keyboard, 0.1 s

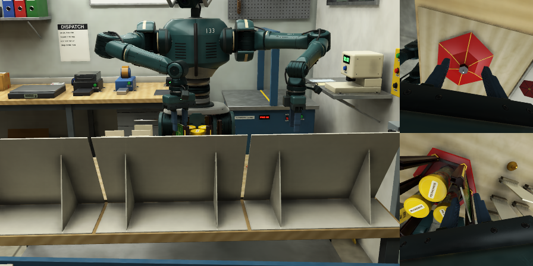R -77 417 1535, 1 100 0, -86 0 -51, 28. L 344 426 1558, 0 100 0, 1 0 -100, 62. Base. Camera 597, 0 28 96, 100 1 0

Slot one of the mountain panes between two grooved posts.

R> r16
